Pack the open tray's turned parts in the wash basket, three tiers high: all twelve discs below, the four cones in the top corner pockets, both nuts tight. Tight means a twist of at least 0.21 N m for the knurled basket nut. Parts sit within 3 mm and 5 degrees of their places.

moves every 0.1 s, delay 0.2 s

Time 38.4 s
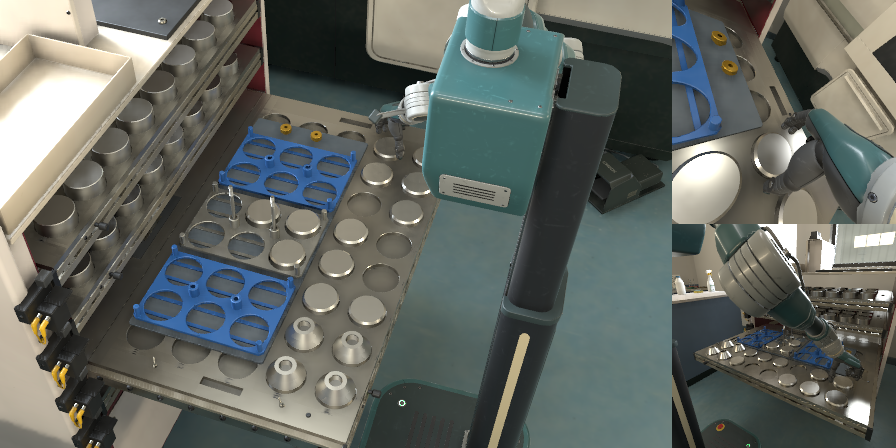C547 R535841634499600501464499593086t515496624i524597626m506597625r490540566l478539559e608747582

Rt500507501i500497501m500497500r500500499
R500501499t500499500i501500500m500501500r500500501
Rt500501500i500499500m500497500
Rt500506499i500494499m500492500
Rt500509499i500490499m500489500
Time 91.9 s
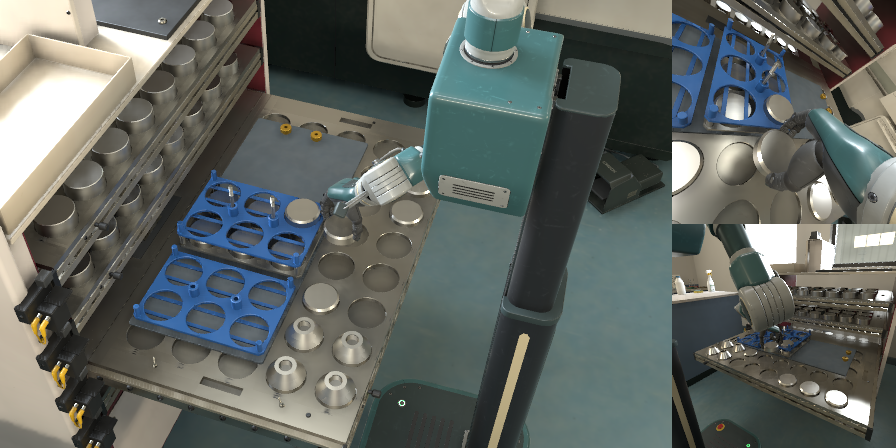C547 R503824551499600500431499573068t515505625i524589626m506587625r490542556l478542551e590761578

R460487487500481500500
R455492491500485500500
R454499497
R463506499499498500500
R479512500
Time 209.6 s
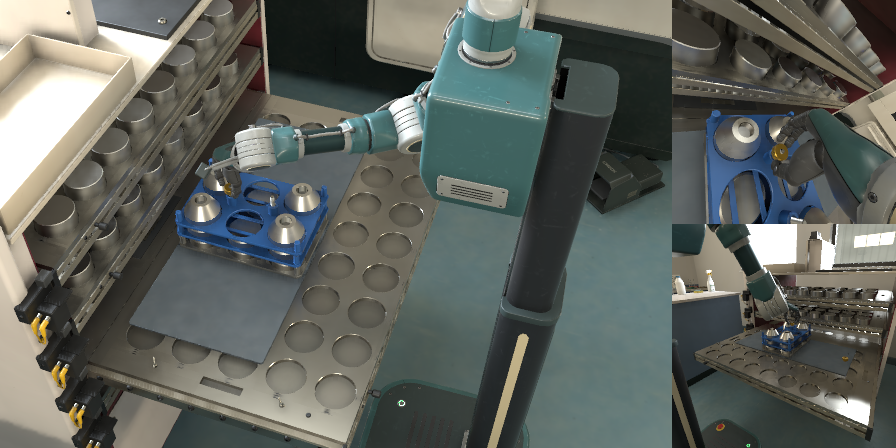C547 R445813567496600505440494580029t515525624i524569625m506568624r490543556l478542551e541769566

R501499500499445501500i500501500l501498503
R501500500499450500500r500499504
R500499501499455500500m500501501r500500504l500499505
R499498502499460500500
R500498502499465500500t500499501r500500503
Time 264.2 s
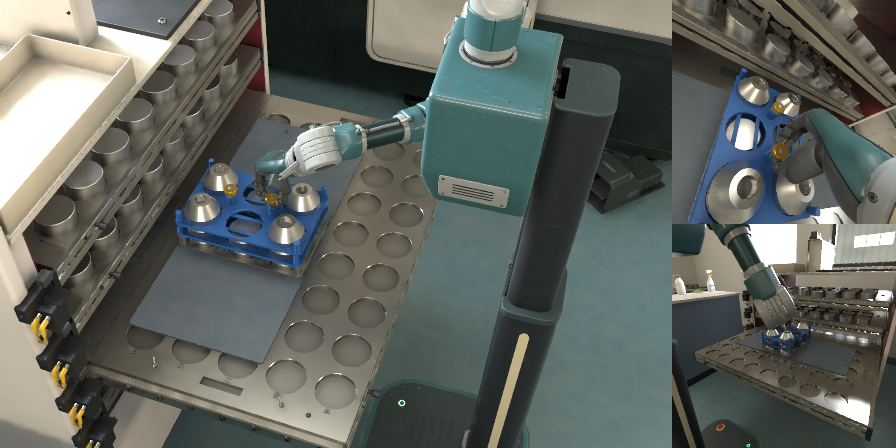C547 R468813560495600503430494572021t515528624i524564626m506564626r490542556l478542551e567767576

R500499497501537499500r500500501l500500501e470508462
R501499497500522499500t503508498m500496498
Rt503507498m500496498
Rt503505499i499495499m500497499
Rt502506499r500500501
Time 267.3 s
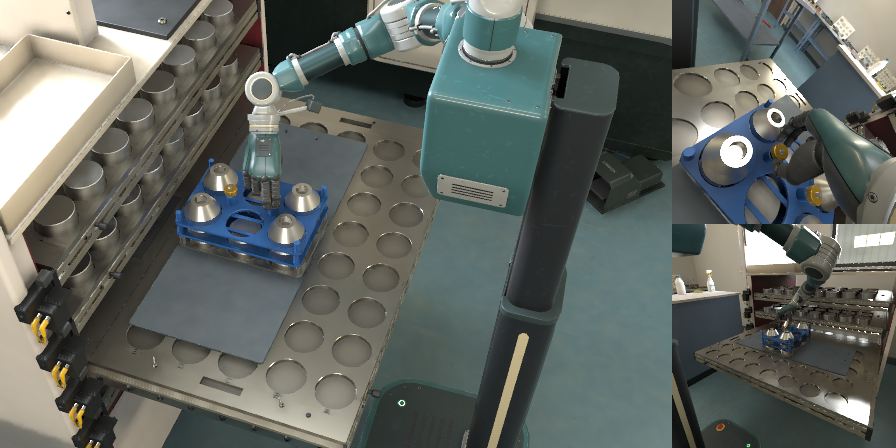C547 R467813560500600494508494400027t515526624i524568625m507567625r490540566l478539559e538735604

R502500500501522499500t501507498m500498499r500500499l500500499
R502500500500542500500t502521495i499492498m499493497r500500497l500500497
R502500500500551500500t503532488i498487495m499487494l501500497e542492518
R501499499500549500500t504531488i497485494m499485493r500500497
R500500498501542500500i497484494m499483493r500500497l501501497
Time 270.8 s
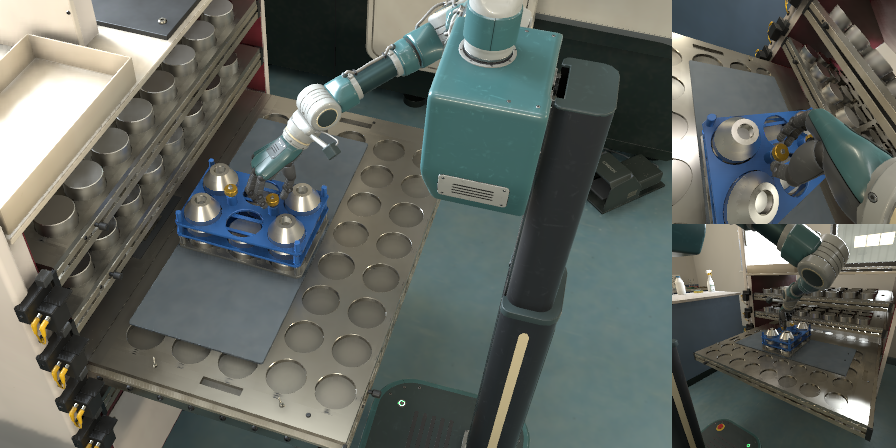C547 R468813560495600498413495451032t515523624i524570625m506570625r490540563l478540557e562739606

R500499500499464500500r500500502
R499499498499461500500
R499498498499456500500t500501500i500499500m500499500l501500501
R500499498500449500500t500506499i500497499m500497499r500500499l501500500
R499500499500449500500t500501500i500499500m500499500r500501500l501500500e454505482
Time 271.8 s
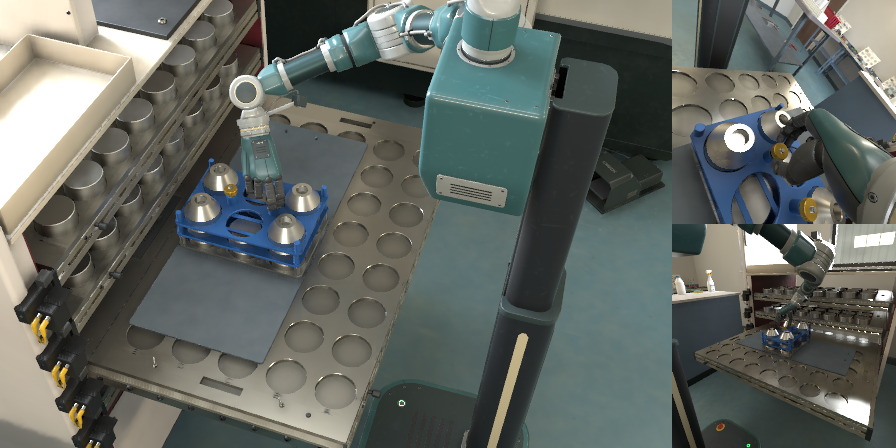C547 R467814560501600494528494404027t515526624i524568625m506568625r490540566l479539559e531737600

R500500499
Rt500506500i500494500m500496501
R500499499500501500500
R501498499500507500500m500495500
R501499499500517500500t500505499i500497499m500498499r500500499l500500499
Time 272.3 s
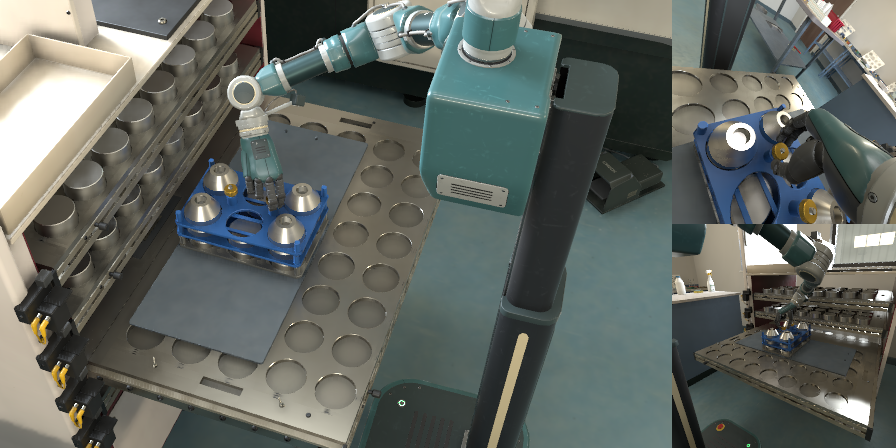C547 R467814560501600495529495404025t515527625i524566626m506567626r490540567l479539560e530737599

R501500499501529500500t501510497i499495498m500496498r500500497l500500497
R501500499501544500500m500497498l501500497e538495517
R501500499500551501500t502507498i499496499m500498499r500500497
R501500499500547501500t502509498i499495499m500497499r500500497l501501498
R501500499500542501500t502513497i499493498m500495498r500500497l500500498
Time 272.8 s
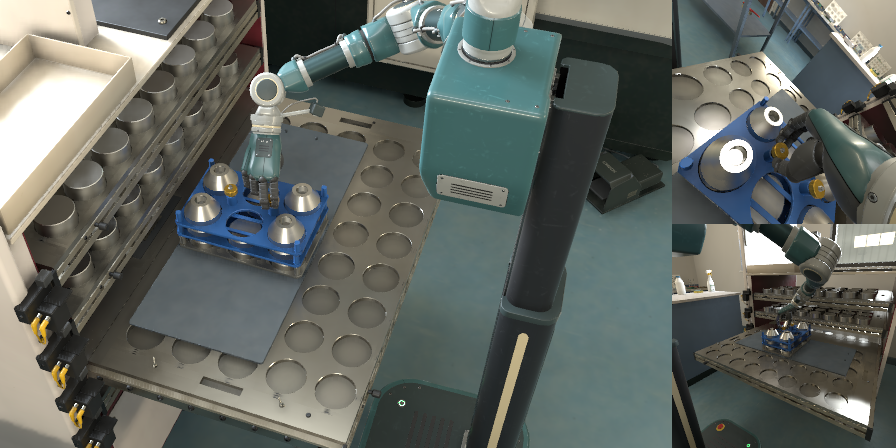C547 R468814560499600495480495402021t515529624i524565626m506566625r490540564l479539557e541737604

R501500498500538501500t502513496i499492497r500500497l500500498
R501500498500535501500r500500497l500500498e524503501
R501500498500533500500t502512496i498493498l500501498e524513495
R501499498500533500500t502515496i498492498m499494498r500501497l500501498
R500499497500535501500t503518494i498490497m499493497l500501498
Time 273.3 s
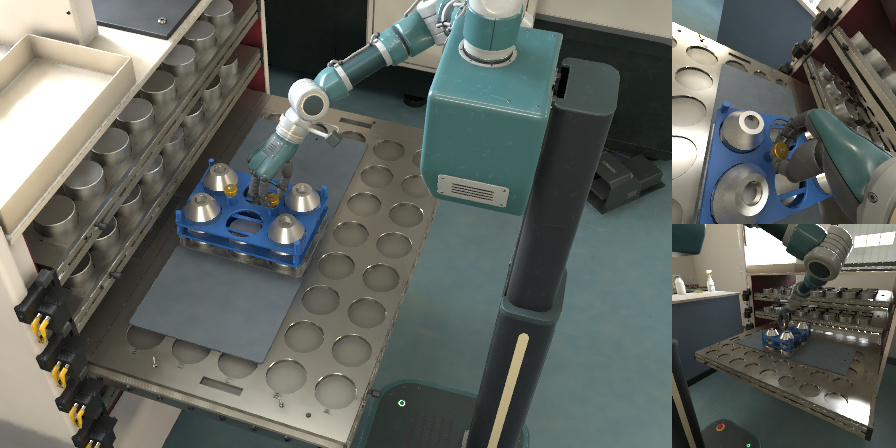C547 R468814560495600497421494439020t515530624i524564625m506565625r490540560l479540554e556734608

R500499497500538501500t503519494m500492497e527537473
R500499497500542501500r499501499l500501499
R500499497501548500500l500501499
R500499498501554500500
R499499498501558500500t504518495r500501499
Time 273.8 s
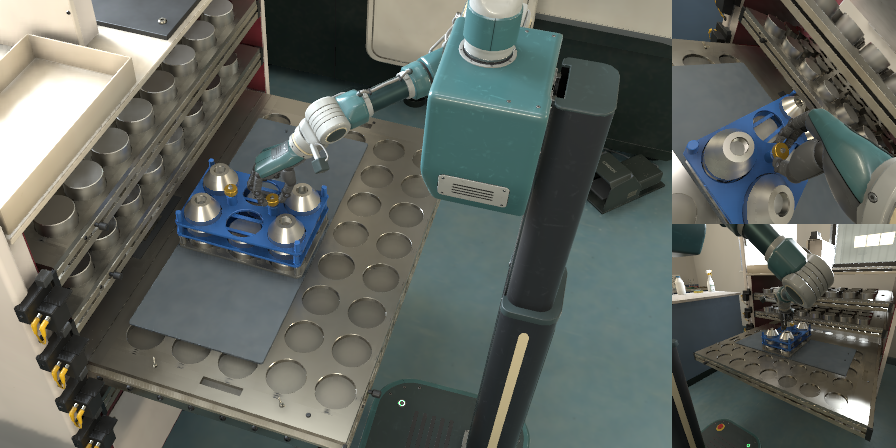C547 R468814560494600499400494501020t514530624i524564625m506565625r490541557l478541551e569750597

R499499498501559500500e483542427
R499499499501560500500
R499499499501558500500t502513496i499493498m500495498r500501500e463523434
R499499498500548499500t500505499i500498500m500499500r499500500
R499499498500534499500t499500500i500501500m500501500r500499500
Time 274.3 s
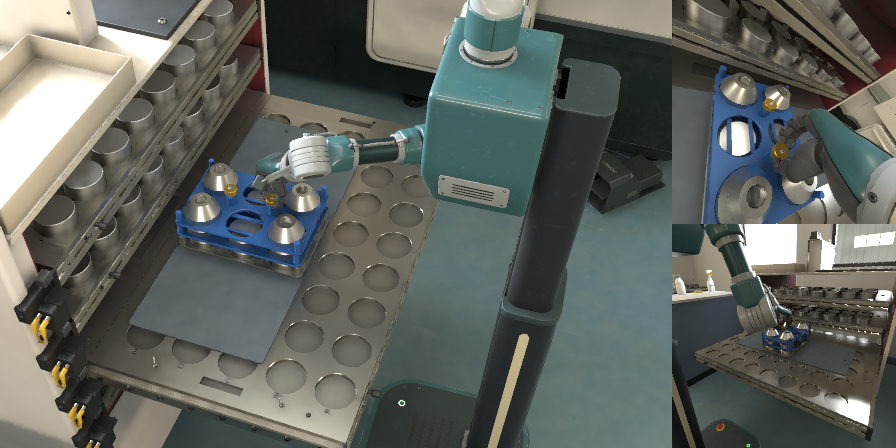C547 R468814559495600504449495586020t515529624i524564625m507564625r490542556l478542551e565773563

R500498498501508499500t500499500i500502500m500502500r500499500
R501498499501482499500t501499500i500502500m500502500
R502498499501460499500t501498500i500503500m500502500e529491544
R502498499500448500500t501497500i500503500m500503500
R502498499500442500500m500502500e533472570
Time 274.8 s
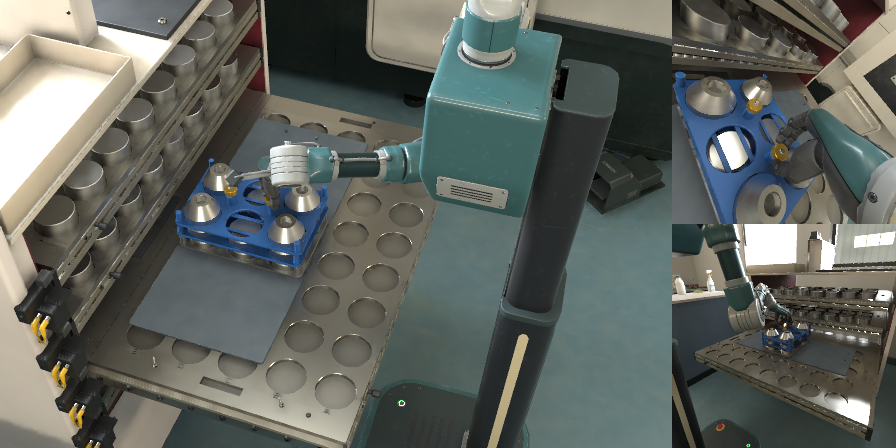C547 R467813559497600505467494594025t514527625i524566625m507567625r490541556l478542551e557776551

R501499498500441500500
R500500498500441500500t500499500i500501500r500499504l500499501
R500500498499442500500m500501500l501498505e499447570
R501499499499448500500i499501500r500499507l500498504
R501499501499455500500l501498504
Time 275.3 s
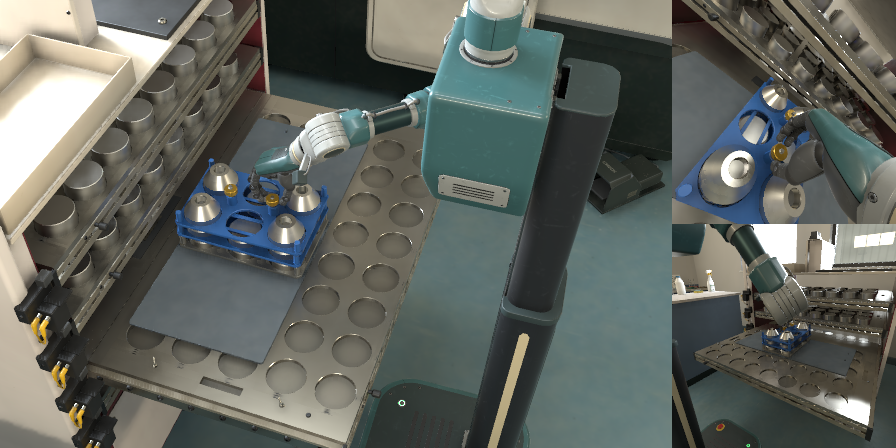C547 R468813559494600502402494521030t515524625i524569625m507569625r490541558l478541552e571762584

R501499500499459499500r500500504l501498503
R500499501499463499500r500500502l501499503
R500499502499467500500r500500502
R500499501499468500500
R500499501500466500500l500500501
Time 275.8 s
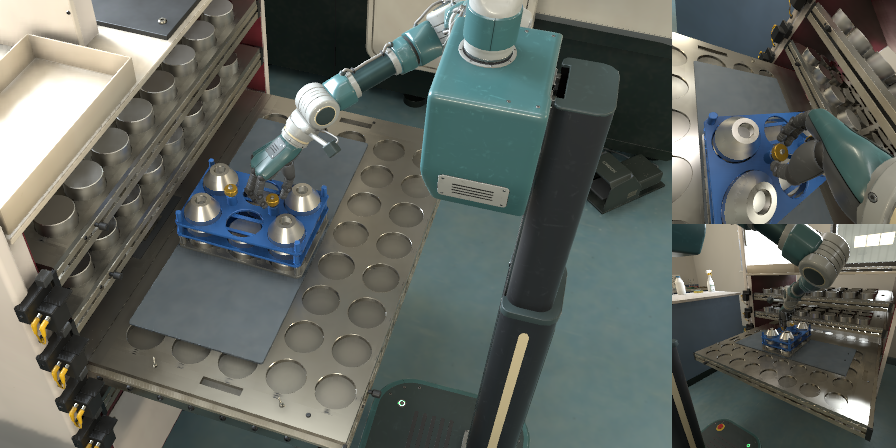C547 R468813559495600497415495448032t515524625i523570625m507570625r490540565l479538558e561738606

R499498499499462500500
R499498498499460500500t500501500m500499500l500501501
R499499498499454500500i500499500
R500500499500448499500t500502500
R499500499500451499500t500506500i500496500m500495500
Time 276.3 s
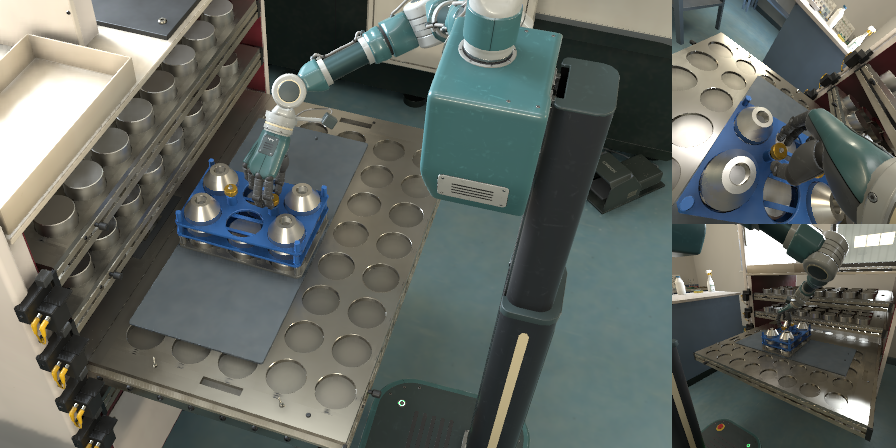C547 R468813560497600495463494407031t515524625i523570625m507570625r490540566l479539559e549735607

R500500498500461500500i500496500
R501501499501484500500i500496500m500495500
R502500499501510499500t501508498i500497499m500498499
R502500500501533499500t502520493i499492498m499493497r500500498l500500498e528497513
R502501499500549500500t503528489i498488496m499489495r500500497
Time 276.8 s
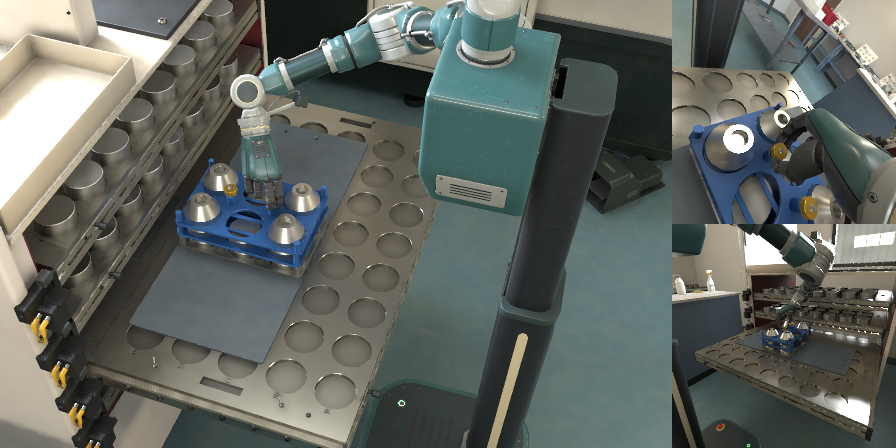C547 R467813560500600495521495402023t515528625i524566625m507565625r490540566l479539559e533738600

R501500498500552500500t503523492i498489497m499490496l501500497
R501500498500547501500i498488497m500489496r500500497e535490514
R501500498500542501500r500500497l501501498
R501500498500538501500t503520493i499489497m500490496l500500498e523495506
R501500498500534500500t503519494i499490497m500491497r500500497l500500498
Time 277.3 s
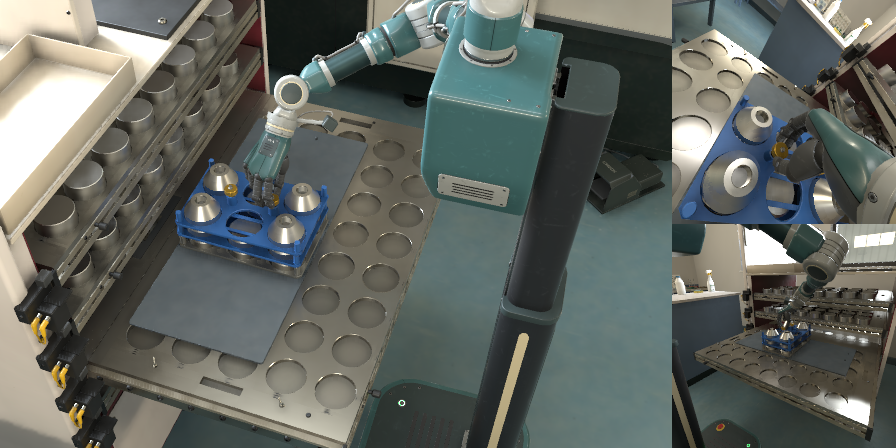C547 R468814560497600496445495416020t514531624i523566625m506565625r490540562l479539556e550735607

R501500498500532500500t503518494i499491497m500492497l500500498
R501500497500532501500t502517495i498492498r500501497l500501498e523520489
R501500496500535501500t502516495m499493497l500501498
R500500497500539501500i499493498l500501498
R500500497500544500500t503515496i499493498r500501499
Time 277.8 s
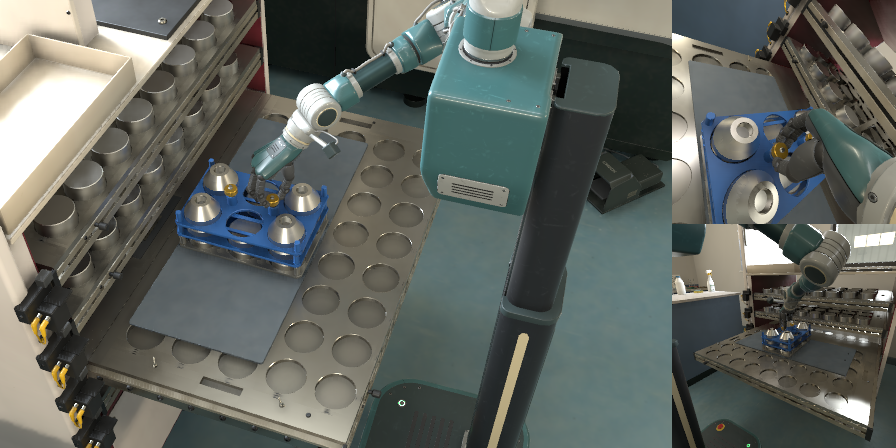C547 R468814560494600497408494462020t514530624i524565625m507565625r490540558l479540553e561738607

R500500497501551500500m500493498l500501499
R499500498501556500500t504516495r499501499
R500500498501558500500
R500500498501559500500e480541430
R499500499500560500500r500502499
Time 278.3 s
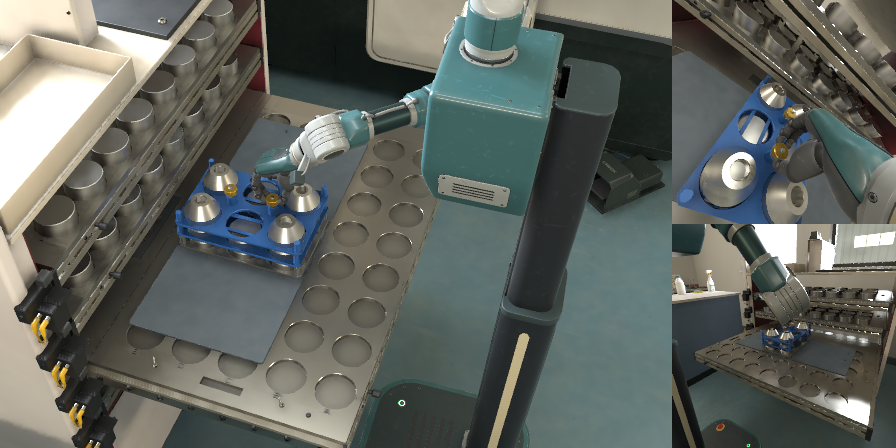C547 R468813559494600501411494545020t514530624i524565625m506564625r490542557l478542551e570761585

R499500499500556499500t502515496
R499500498500545499500
R499500498501531499500m500495498
R500500498501516499500
hold
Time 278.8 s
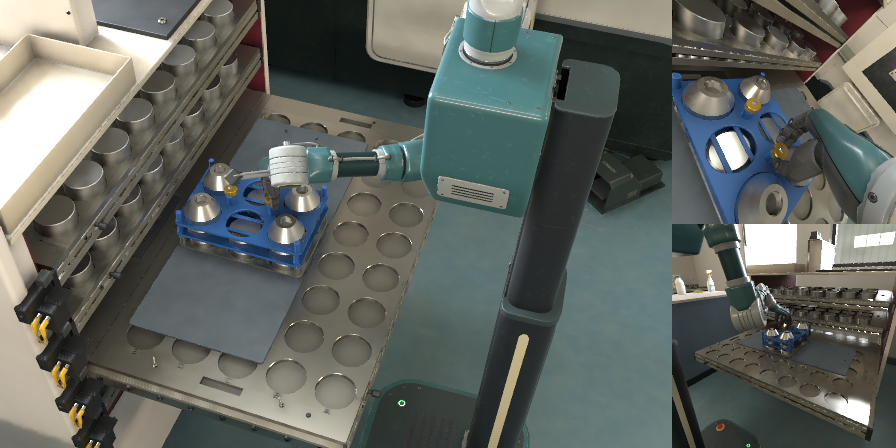C547 R467814559497600504482495598020t514529624i523565625m506564625r490543556l478542551e557776552

hold
R500499499t503513497i499495499e498499505
R500499499500497500500t501505498i500498499m500498499
R500499499500488500500t500499500i500500499m500501500
R501498499500476500500i500501500
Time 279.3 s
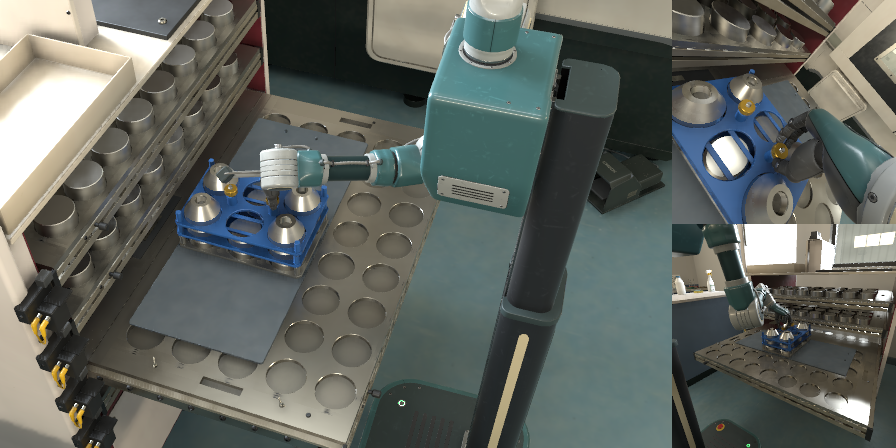C547 R467813559498600505490495599021t515529624i523565625m506565625r490543556l478542551e553776548

R501498500500461500500t500499500i500502500m500502500
R502498500501449500500t499498500i500503501m500502500e535482558
R502499499501442500500t499497500i500504500m500504500
R502499499500441500500t499497500i500502500m500503500
R501499499499441500500t500498500e514453572
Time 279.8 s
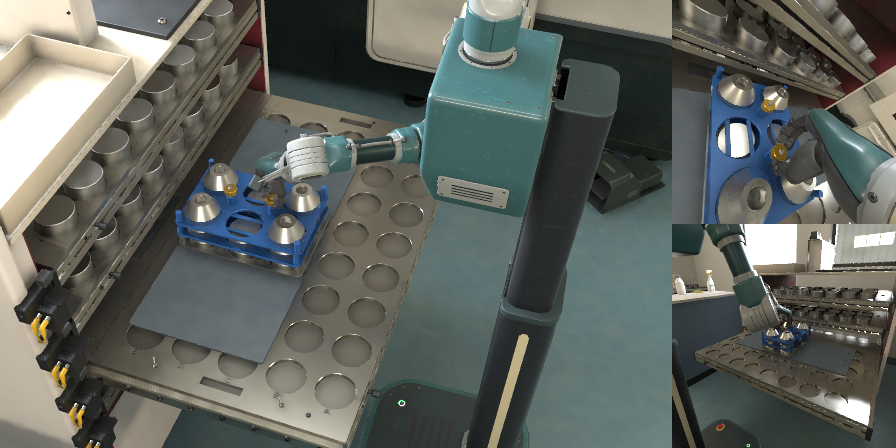C547 R468813559496600505434493575027t515526625i524568625m506567625r490543556l478542551e564773564

R500499499499442500500r500499502l500499501
R500499500499448500500r500498506l500499503
R501499500499455500500i500501500r500498504l500499503
R501499500499460500500r500497504l501498506
R500499501499464500500r500498504l501499503
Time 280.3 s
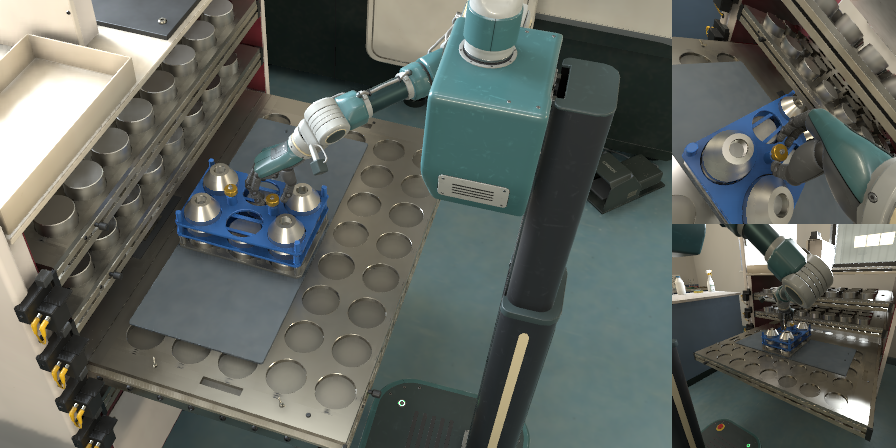C547 R468813559494600500401494486031t514524625i524570625m506570625r490542559l478541553e568750597

R500499501499467500500l500501503
R500499501499469499500t501500500l500500502e474475512
R499499501500468499500r500500502
R499498500500465500500
R500498497499463500500r500501501l501500501
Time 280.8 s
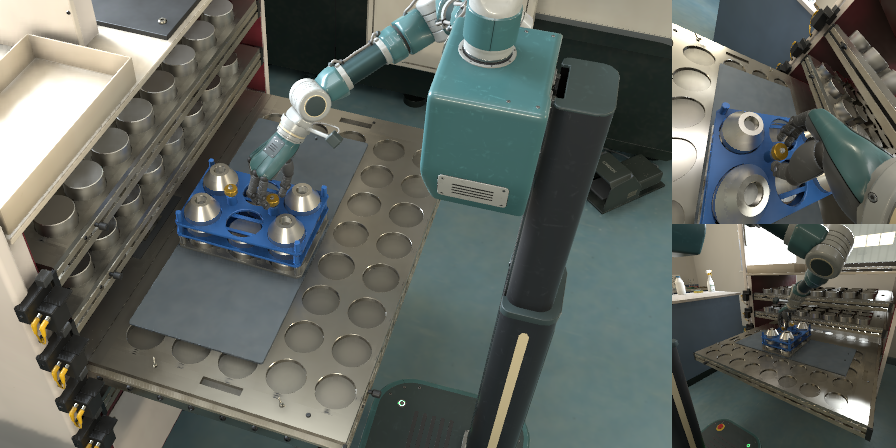C547 R468813560496600497427495432032t515524625i524570625m506570625r490539564l478540558e556733609

R499498498499458500500t500502500r500501501l501500501
R499500499500450500500t500506499i500498500m500498500r500501500l501500500
R499500499500449500500t500505500i500497500m501496500l500499500
R500501499500457499500t500505500i500496500m501495500e459503482
R501501499500476499500t500498500i500496500m500495500r500500501
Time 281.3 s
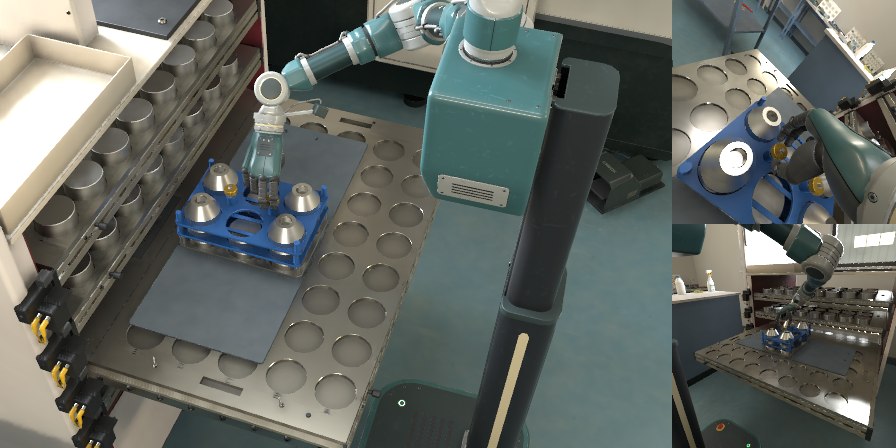C547 R467813560499600495494495400027t515527624i524570625m506569625r490540566l479539559e542735605

R501500499501502499500i500496500
R502501499501527500500t500507498i500498500m500498499r499500500
R502501500501545500500t501521494i499493498m500492497r500500497l500501498
R502500500500551500500t503532489i498488496m499487494l501500497e542492518
R501500499500547500500t505530489i498486495m499485493r500500497l501501497
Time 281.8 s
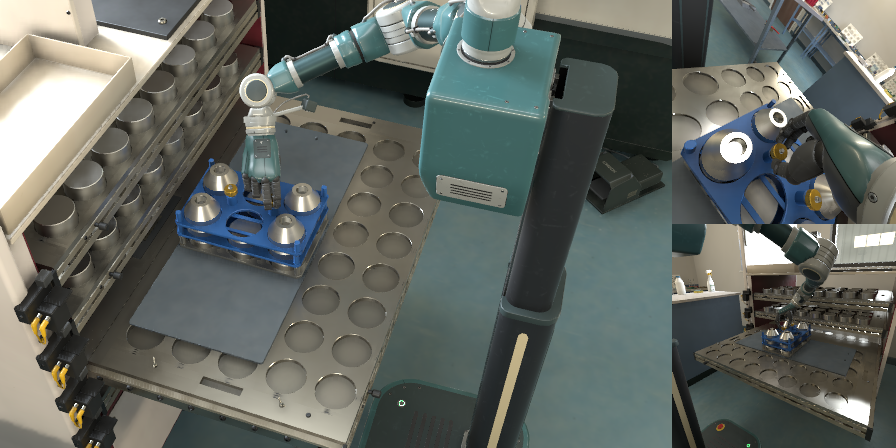C547 R467814560500600495499495400022t514528624i524565625m506565625r490540566l479539559e536736602

R501500498500542501500t505527490r500500497l501501497
R501500498500538501500t504522492i498488496m500487495r500500497
R501500498500535501500t503520493i498490497m500489496r500500497l500500498e523503502
R501500497500533501500t503518494i498491497m500490496r500500497l500500498e527518493
R501500496500532501500t502516495i498492498m500492497l500500498e531530484
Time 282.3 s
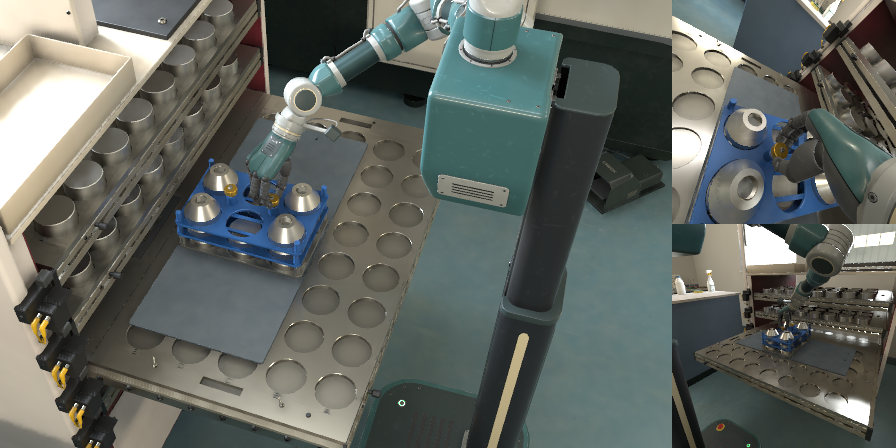C547 R468814560496600496429494430019t515530624i524565625m506564625r490540561l479540555e552732609

R501500496500535500500i499493498r500501497l500501498e531537476
R501500497500538500500t502516495m500493497e529541469
R500500497500541501500t503516496l500501499
R500500497501548501500r500501499l500501499
R500500497501555500500
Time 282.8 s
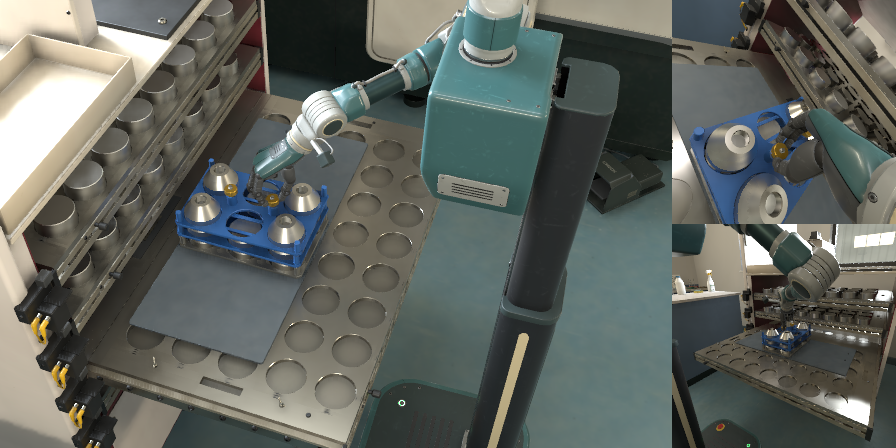C547 R468814560494600498401494484020t514530624i524565625m506564625r490541557l478541552e567746601

R500500497501558500500
R500500498501559500500r499501499e484541425
R499500498500560500500t504515495i498494498
R499500498500559500500t503512497i499495499m499494498e460520438
R499500498501549499500t501505499i500498500m500498500r501500500
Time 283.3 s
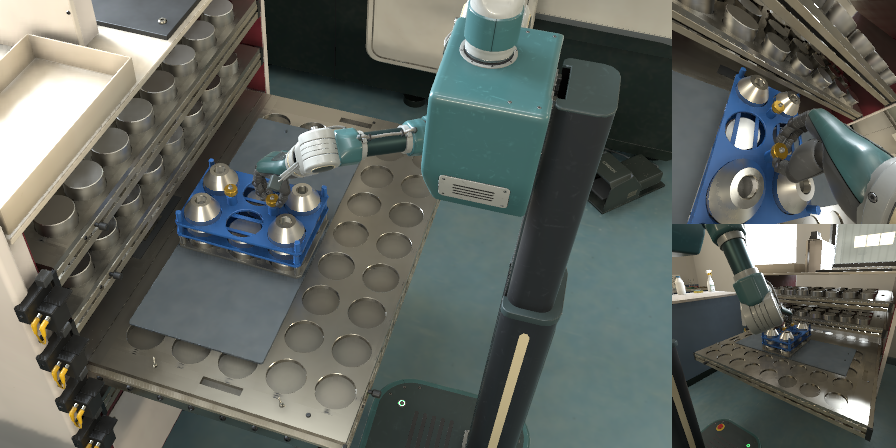C547 R468814559495600503431494573020t515529624i524565625m507564625r490542556l478542551e569771568

R499500498501536499500t499500500i501500500m500501500
R500499499500511499500t500499500i500501500m501501500
R501498499500485499500t501499500i500502500m500502500e510498517
R501498499501462499500t501498500i500503500m500502500
R502498499501448500500t500497500i500504500m500504500e535485559
